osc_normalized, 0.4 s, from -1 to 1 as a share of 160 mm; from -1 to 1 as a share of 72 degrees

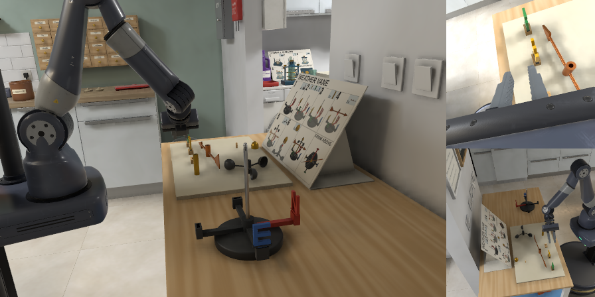R 437 102 104, 18 73 -66, 97 -23 1, 26. Base. Camera 133 -980 399, 37 88 -30, 91 -40 -5

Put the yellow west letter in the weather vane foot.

[0.176, 0.060, -0.059, 0.000, 0.000, 0.000, 0.54, 0.000, 0.000, 0.000]
